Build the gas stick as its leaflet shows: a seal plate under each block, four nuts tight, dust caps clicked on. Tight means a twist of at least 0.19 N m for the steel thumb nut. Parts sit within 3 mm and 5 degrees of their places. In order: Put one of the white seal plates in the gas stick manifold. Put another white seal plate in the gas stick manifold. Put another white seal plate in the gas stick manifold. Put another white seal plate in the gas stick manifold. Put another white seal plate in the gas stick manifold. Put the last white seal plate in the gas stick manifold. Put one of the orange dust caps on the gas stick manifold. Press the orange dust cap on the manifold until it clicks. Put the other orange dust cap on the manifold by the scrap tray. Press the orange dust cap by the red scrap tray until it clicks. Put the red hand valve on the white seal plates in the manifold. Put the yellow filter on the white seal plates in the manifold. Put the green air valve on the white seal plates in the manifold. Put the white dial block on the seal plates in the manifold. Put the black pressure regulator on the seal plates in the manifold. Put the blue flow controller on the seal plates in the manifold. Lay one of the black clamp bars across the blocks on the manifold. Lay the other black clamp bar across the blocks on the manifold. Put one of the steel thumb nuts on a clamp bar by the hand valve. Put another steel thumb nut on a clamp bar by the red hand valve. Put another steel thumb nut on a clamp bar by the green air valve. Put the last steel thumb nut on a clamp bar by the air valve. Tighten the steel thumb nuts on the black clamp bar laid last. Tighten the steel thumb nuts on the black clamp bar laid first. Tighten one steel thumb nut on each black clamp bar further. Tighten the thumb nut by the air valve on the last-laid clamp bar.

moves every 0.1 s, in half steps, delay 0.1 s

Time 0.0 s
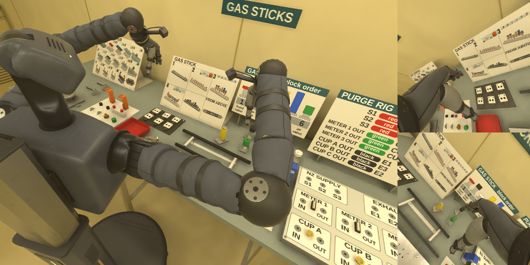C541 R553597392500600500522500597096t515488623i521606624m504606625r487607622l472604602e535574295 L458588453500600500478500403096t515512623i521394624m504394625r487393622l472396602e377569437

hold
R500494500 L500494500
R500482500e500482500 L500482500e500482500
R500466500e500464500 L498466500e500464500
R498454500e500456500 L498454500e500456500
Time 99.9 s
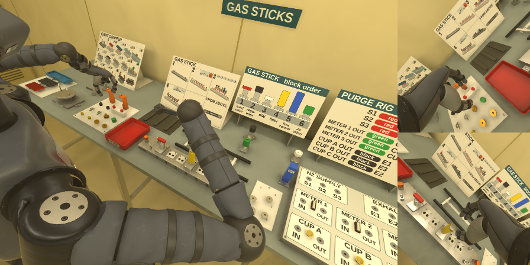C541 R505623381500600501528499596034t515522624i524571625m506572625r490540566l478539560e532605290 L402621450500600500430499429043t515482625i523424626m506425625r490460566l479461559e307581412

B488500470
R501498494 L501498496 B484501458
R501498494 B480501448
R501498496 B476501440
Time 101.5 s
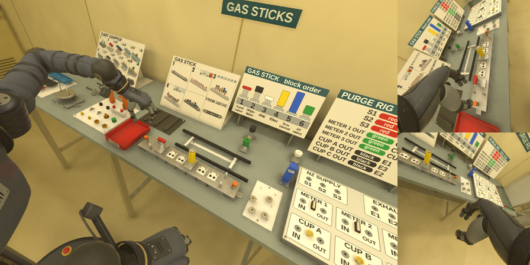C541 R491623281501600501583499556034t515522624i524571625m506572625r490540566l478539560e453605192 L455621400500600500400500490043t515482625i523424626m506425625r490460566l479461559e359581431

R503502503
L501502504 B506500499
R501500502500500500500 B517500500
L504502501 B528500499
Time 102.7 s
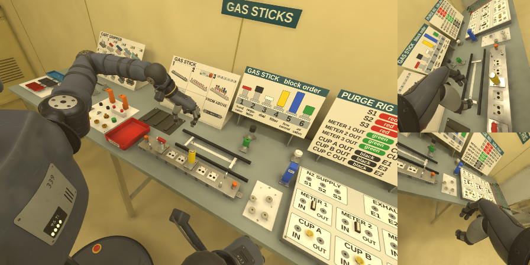C541 R537623282501600501584499554034t515522624i524571625m506572625r490540566l478539560e502605195 L504621402500600500400500493043t515482625i523424626m506425625r490460566l479461559e411581435

B561500499
B556500499
B549500499
B541500499
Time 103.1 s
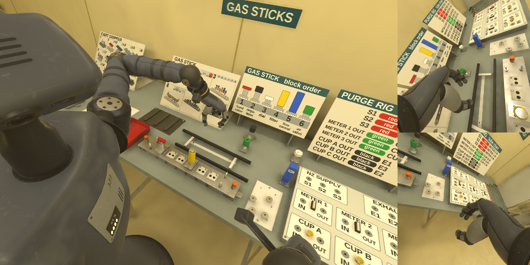C541 R563623283501600501584499554034t515522624i524571625m506572625r490540566l478539560e526605197 L531621403500600500400500493043t515482625i523424626m506425625r490460566l479461559e436581437

B532500500
B521500500
B510500500
B502500504
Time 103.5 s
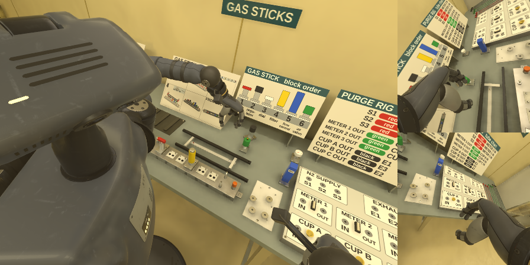C541 R576623284501600501584499554034t515522624i524571625m506572625r490540566l478539560e536605197 L544621404499600500400499494043t515482625i523424626m506425625r490460566l479461559e447581438

B499500512
B499500523
R501500502 B500500533
L501502504 B500500541
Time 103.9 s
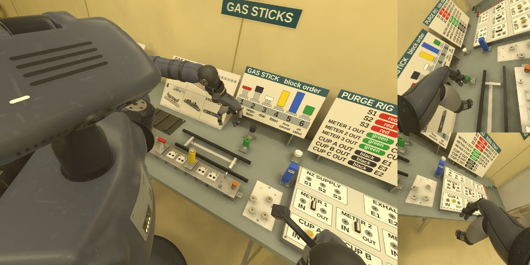C541 R576623289501600501582498557034t515522624i524571625m506572625r490540566l478539560e541605202 L538621407500600500401500489043t515482625i523424626m506425625r490460566l479461559e438581437

L499500504500498500500 B500500548
R498498501 B500500556
B500500563
R500500502 L498500500 B500500568
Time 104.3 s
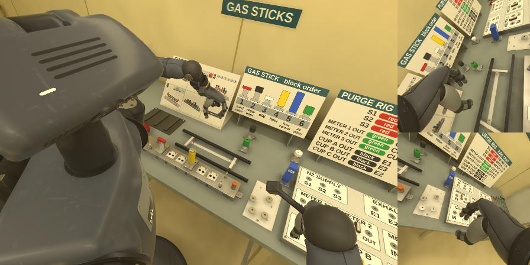C541 R576623306501600501574499568034t515522624i524571625m506572625r490540566l478539560e552605214 L523621419500600500403500476043t515482625i523424626m506425625r490460566l479461559e422581435

B500500573
B500500577
L498500500 B500500579
B500500580
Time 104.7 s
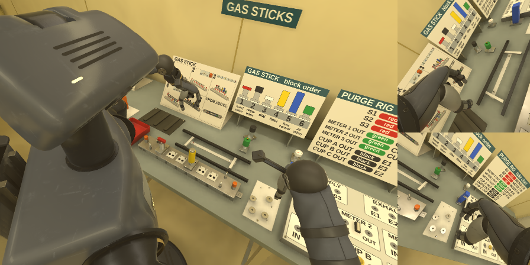C541 R571623337501600501555499584034t515522624i524571625m506572625r490540566l478539560e572605246 L491621433500600500412500452043t515482625i523424626m506425625r490460566l479461559e386581422

B500500580
R500500500 B500500579
B500500577
B499500573
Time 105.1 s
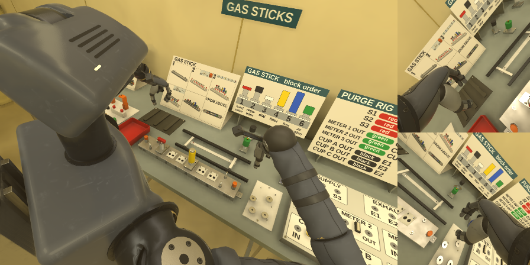C541 R558623365500600501533499594034t515522624i524571625m506572625r490540566l478539560e581605277 L458621439500600500426500432043t515482625i523424626m506425625r490460566l479461559e358581403

B499500568
B500500562
R500500498 B500500555
B500500547
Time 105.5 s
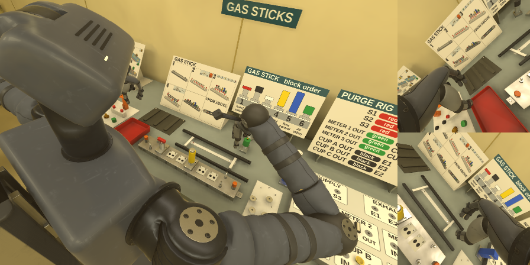C541 R542623386500600501513499599034t515522624i524571625m506572625r490540566l478539560e583605302 L429621438500600500441500419043t515482625i523424626m506425625r490460566l479461559e340581383

L502500500 B500500539
B500500531
R502500499 B500500521
L502498499 B500500511
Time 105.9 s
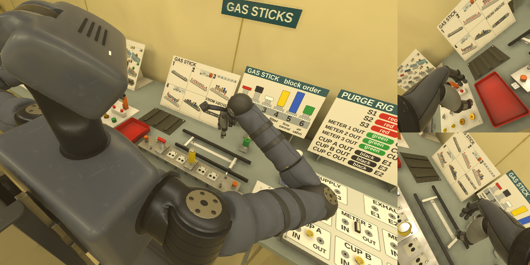C541 R532623395500600501502499600034t515522624i524571625m506572625r490540566l478539560e582605315 L414621435500600500451500413043t515482625i523424626m506425625r490460566l479461559e332581372

R503500497 L504498499
L504500501
L502500500
hold
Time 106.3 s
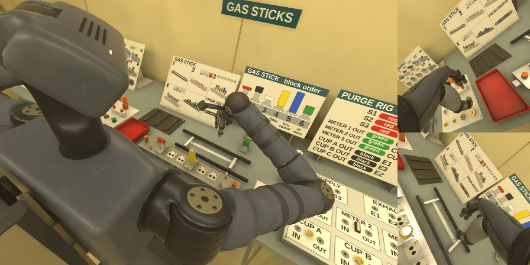C541 R532623396500600501501499600034t515522624i524571625m506572625r490540566l478539560e582605316 L413621434500600500452500412043t515482625i523424626m506425625r490460566l479461559e332581372

hold
R517508508500494500500t500495500i500505500m500504500
R537520517500486500500
R555530528500480500500
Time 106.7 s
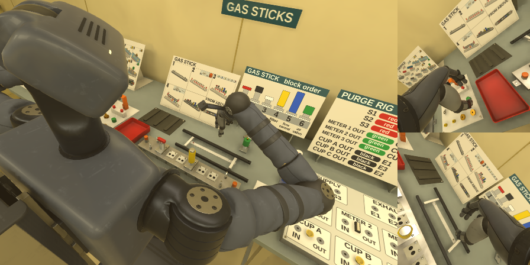C541 R534624397500600501497499600038t515520624i524573625m506573625r490540566l478539560e583606314 L413621434500600500452500412043t515482625i523424626m506425625r490460566l479461559e332581372

R566536535500474500500
R573540538500472500500
R575542537500472500500
R575540539500472500500
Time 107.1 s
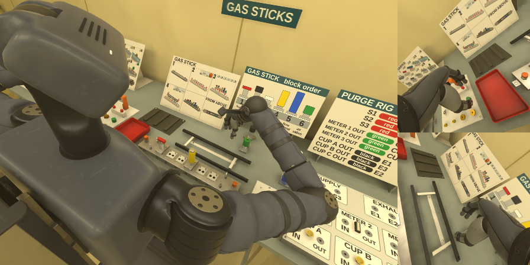C541 R549632405500600500478500598043t515518624i524576625m506575625r490540566l478539560e583608311 L413621434500600500452500412043t515482625i523424626m506425625r490460566l479461559e332581372

R573540538500472500500
R572540536500472498500
R568538535500474498500
R553528527500480498500
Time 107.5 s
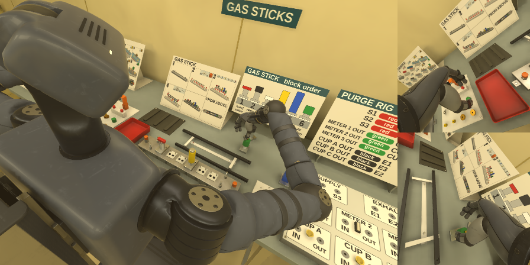C541 R565641413500600500458500591043t515518624i524576625m506575625r490540566l478539560e581610316 L413621434500600500452500412043t515482625i523424626m506425625r490460566l479461559e332581372

R535518517500486498500
R518508509500492498500
hold
hold
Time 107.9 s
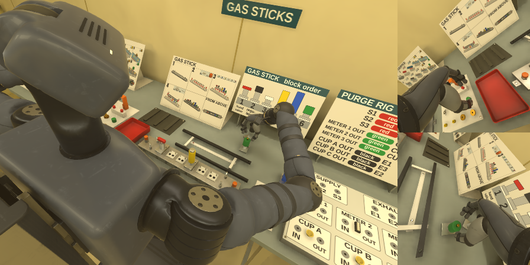C541 R571645417500600500450500587043t515518624i524576625m506575625r490540566l478539560e579610320 L413621434500600500452500412043t515482625i523424626m506425625r490460566l479461559e332581372

hold
R500522500
R500542500
R500550500
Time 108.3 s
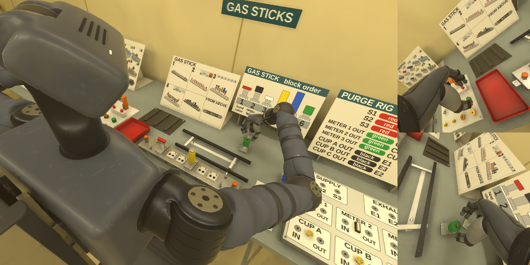C541 R571648417500600500450500587043t515518624i524576625m506575625r490540566l478539560e579612320 L413621434500600500452500412043t515482625i523424626m506425625r490460566l479461559e332581372

R500544500
R500526500
hold
R500498500502500500500
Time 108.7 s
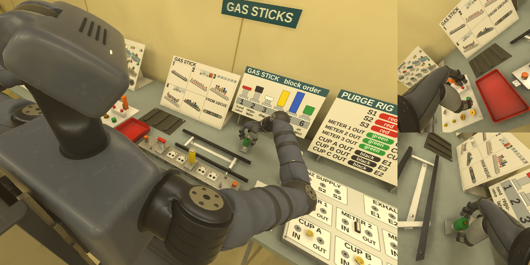C541 R571655417500600500450500587043t515518624i524576625m506575625r490540566l478539560e578615319 L413621434500600500452500412043t515482625i523424626m506425625r490460566l479461559e332581372

Rt500504500i500496500m500496500
Rt500512500i500488500m500488500 L500500500
Ri500488500m500488500
Rt500510500i499494500m500495500
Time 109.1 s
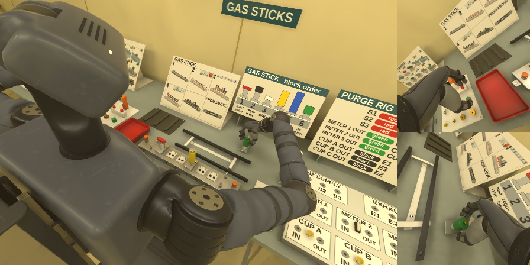C541 R571655417500600500450500587030t515524624i524569626m506568626r490540566l478539560e578615319 L413621434500600500452500412043t515482625i523424626m506425625r490460566l479461559e332581372

R500500500t500499500
Rt501510497i499494498m500494497r500500499l501500499
Rt502520493i499489496m499488495r500500497l501500497
Rt503528490i498486495m499485494
R500496500m499487495r500500497l501500497
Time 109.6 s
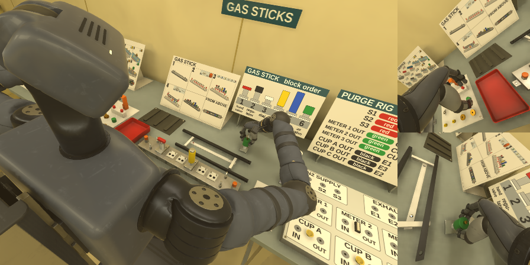C541 R571655417500600500450500587024t515526624i524565625m506565625r490540564l479539558e578615319 L413621435500600500452500412043t515482625i523424626m506425625r490460566l479461559e332581372

R499478498i498486496m500487495r500500497l501500497
R493458494
R478454474t502527491r500500497l500500498e518480476
R456462452r500500497l500500498
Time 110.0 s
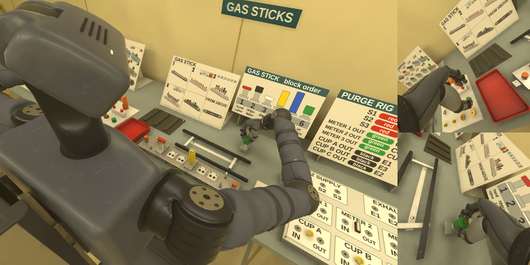C541 R569649414500600500450500587024t515527624i524565625m506565625r490540561l479539555e580612317 L413621435500600500452500412043t515482625i523424626m506425625r490460566l479461559e332581372

R442474434
R436484427r500501498l500501498
R434488426
R432490426498502501500
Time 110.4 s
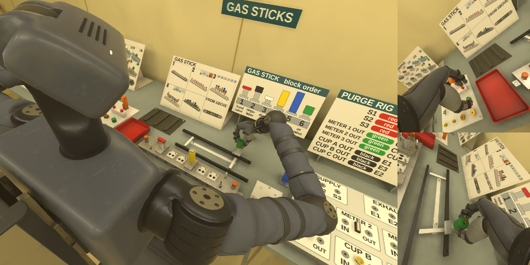C541 R558645401501600501450500587024t515527624i525565625m506565625r490540558l479540553e583612306 L413621434500600500452500412043t515482625i523424626m506425625r490460566l479461559e332581372

R432490426r500501499l500501499
R432488426
R432488424
R434490424t503527491r499501499l500501499
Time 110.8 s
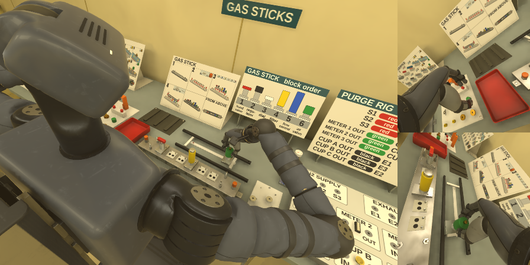C541 R541643383500600500451500587024t515527624i525565625m506565625r490541557l478541552e586611292 L413621435500600500452500412043t515482625i523424626m506425625r490460566l479461559e332581372

R435490429
R438492433e503488470
R456502454r500501499e503490478
R477512476
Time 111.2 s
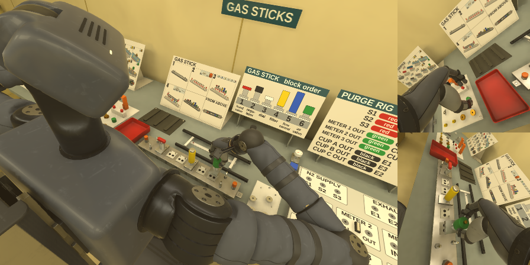C541 R529642370500600500451500587024t515527624i525565625m506565625r490542556l478542551e586609286 L413621434500600500452500412043t515482625i523424626m506425625r490460566l479461559e332581372

R492510490
hold
hold
hold
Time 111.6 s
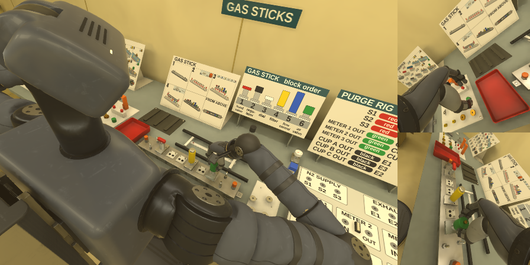C541 R528644368500600500451500587024t515527624i525565625m506565625r490543556l478542551e586609284 L413621435500600500452500412043t515482625i523424626m506425625r490460566l479461559e332581372

R502504500504502501500
R502512499506504501500
R503514497
R500512498
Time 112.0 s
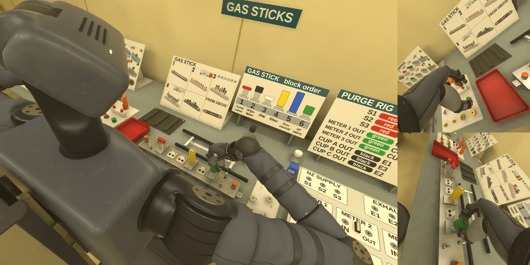C541 R528646367499600502453498588024t515527624i525565625m506565625r490543556l478542551e586609281 L413621434500600500452500412043t515482625i523424626m506425625r490460566l479461559e332581372

R500512500
R500512502
R500506500
hold
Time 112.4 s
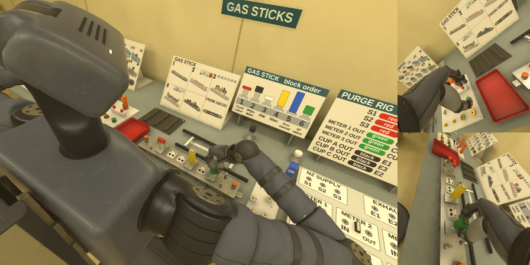C541 R528648368499600502453498588024t515527624i525565625m506565625r490543556l478542551e586610281 L413621434500600500452500412043t515482625i523424626m506425625r490460566l479461559e332581372

hold
R500504500t503520494i498489497m500490496
Rt501507499i499496499m500496499
Rt500499500i500501500m500501500
Rt500498500i500502500m500502500
Rt500497500i500503500m500503500
Rt500496500i500504500m500504500
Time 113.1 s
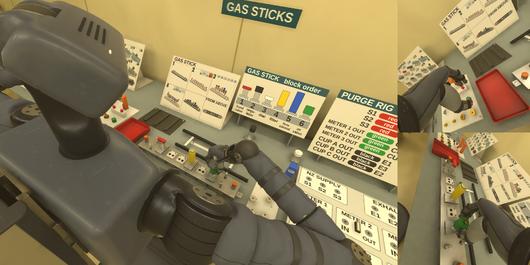C541 R528648368499600502453498588028t515524624i525567625m506567625r490543556l478542551e586610281 L413621434500600500452500412043t515482625i523424626m506425625r490460566l479461559e332581372

Rt500496500i500505500m500506500r500500503l500498503
Ri499504500m500504500r500499504l500499503
Rt500499500r500498507l501498506
Rr500499504l501499503
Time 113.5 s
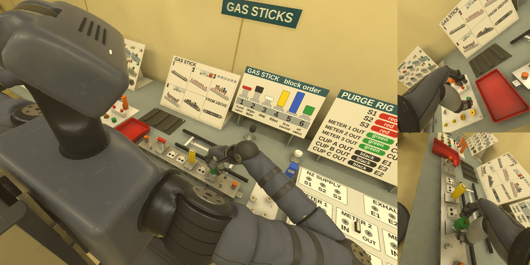C541 R528648368499600502453498588038t515520624i524572625m506573625r490542559l478541553e586610281 L413621434500600500452500412043t515482625i523424626m506425625r490460566l479461559e332581372

R500496500r500500504l501498503
R500474500r500500502l501499503
R506452501t500496500i500504500m500504500r500500502
R533458510501502496500r500500502l500500502
